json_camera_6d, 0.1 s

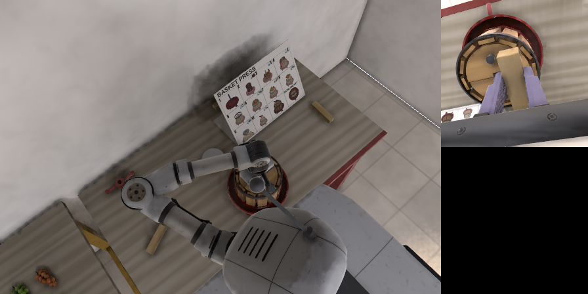R 127 119 1225, 8 44 89, -77 59 -23, 27. Base. Camera 2147, -8 -44 -90
{"arm": {"position": [0.127, 0.119, 1.225], "rotation": [0.629, 0.673, -0.389, -0.774, 0.591, -0.229], "gripper": 0.027}, "base": [0.000, 0.000, 0.000]}

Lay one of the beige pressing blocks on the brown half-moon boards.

{"arm": {"position": [0.125, 0.121, 1.256], "rotation": [0.629, 0.676, -0.384, -0.774, 0.591, -0.228], "gripper": 0.000}, "base": [0.000, 0.000, 0.000]}
